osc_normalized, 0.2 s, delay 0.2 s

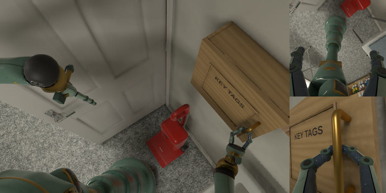R 335 -533 1407, 83 -18 53, -22 -98 0, 3, tips 0 -7 96, 0 7 97. L 302 -31 1545, 0 0 -100, 0 -100 0, 83, tips 0 50 96, 0 -49 97. Camera 158 -310 2048, 34 17 -92, 20 -97 -10

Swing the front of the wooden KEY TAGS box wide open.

[-0.057, 0.088, -0.005, 0.002, 0.001, -0.056, 1.00, 0.000, 0.091, -0.067, 0.000, -0.137, -0.110, 0.004, -0.003, -0.001, 0.000, 0.000, 0.000, -1.00, 0.000, 0.000, 0.000, 0.000, 0.000, 0.000]
